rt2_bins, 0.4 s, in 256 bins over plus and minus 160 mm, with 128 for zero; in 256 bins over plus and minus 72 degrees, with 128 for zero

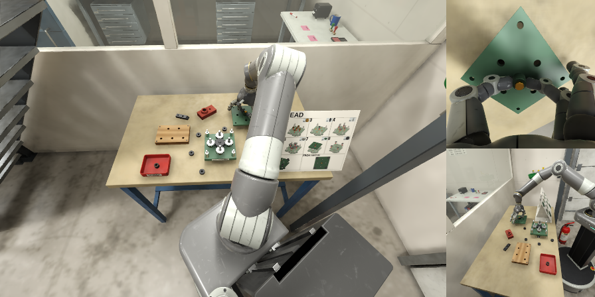R 551 -448 45, 6 1 -100, 98 20 6, 19, tips 0 -25 158, 30 95 176, 0 17 160, -30 97 176. Base. Head -36 55. Camera -1 113 795, 46 -34 -82, -59 -81 0

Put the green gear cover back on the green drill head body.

0 114 161 175 128 128 128 248 128 128 128 128 128 128 128 128 128 128 128 128 128 128 128 128 128
